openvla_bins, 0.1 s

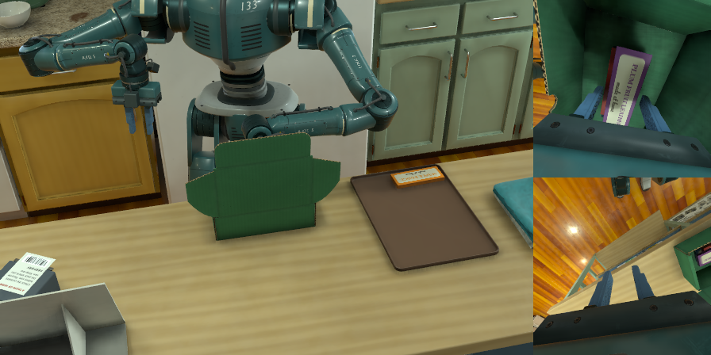R -316 -124 1713, 2 86 51, 98 7 -16, 35. L -14 61 1682, 4 81 59, 17 57 -80, 65. Base. Camera 1938, -4 -81 -59

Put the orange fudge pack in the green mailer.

128 128 128 128 128 128 81 128 120 122 128 128 128 151 128 128 128
